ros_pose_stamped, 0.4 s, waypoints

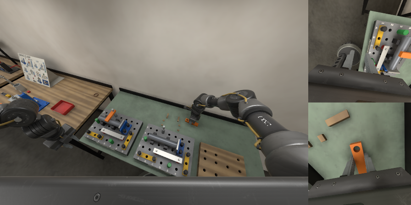R 557 -316 13, 0 0 -100, 88 -48 0, 28. L 310 449 227, 0 0 -100, 91 -42 0, 32. Base. Head 0 51. Camera 126 0 812, 63 0 -78, 0 -100 0
right_pose: {position: {x: 0.5574, y: -0.3163, z: 0.0129}, orientation: {x: 0.859, y: 0.512, z: -0.002, w: 0.001}}
right_gripper: {position: 0.0276}
left_pose: {position: {x: 0.3097, y: 0.4494, z: 0.2270}, orientation: {x: 0.842, y: 0.539, z: 0.000, w: 0.001}}
left_gripper: {position: 0.0319}
base: {forward: 0.0000, left: 0.0000, turn_left: 0.000}
head: {pan: 0.001, tilt: 0.892}

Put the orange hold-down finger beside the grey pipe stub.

right_pose: {position: {x: 0.5347, y: -0.2765, z: 0.0836}, orientation: {x: 0.889, y: 0.458, z: -0.001, w: 0.002}}
right_gripper: {position: 0.0137}
left_pose: {position: {x: 0.3096, y: 0.4494, z: 0.2271}, orientation: {x: 0.842, y: 0.539, z: 0.001, w: 0.001}}
base: {forward: 0.0002, left: 0.0000, turn_left: 0.000}
